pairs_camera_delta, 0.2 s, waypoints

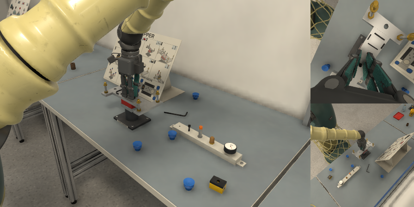R -96 -42 1002, -5 86 51, 50 -42 75, 16. Camera 576, -1 -87 -48

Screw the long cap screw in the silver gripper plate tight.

position x=-3 y=+4 z=-6 rotation rx=-0.1 ry=-22.3 rz=-12.3
